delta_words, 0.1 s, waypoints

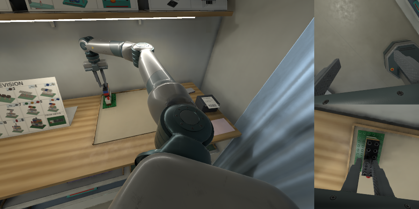R -376 427 692, 0 100 0, 96 0 29, 25. L -567 154 -418, 0 100 0, 30 0 95, 128. Base. Head -72 41. Camera 578, 0 66 75, 100 0 0

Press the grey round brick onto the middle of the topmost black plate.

R right 9 up 24 near 11 tipaway 0 close 1 L right 1 B500500500 E501500
